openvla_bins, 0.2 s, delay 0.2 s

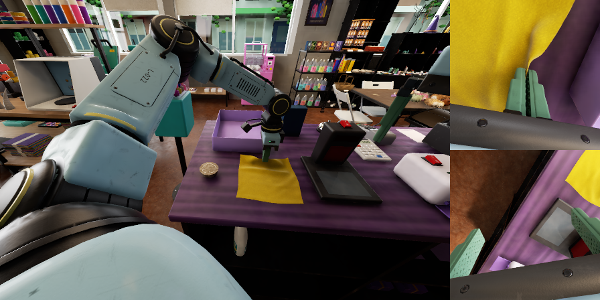R 297 0 220, 0 81 59, -65 -45 62, 110. L 150 29 583, 0 81 58, 11 -58 81, 2. Camera 398, 0 -81 -59

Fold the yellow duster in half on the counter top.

128 128 128 128 128 128 255 126 123 99 128 128 128 0
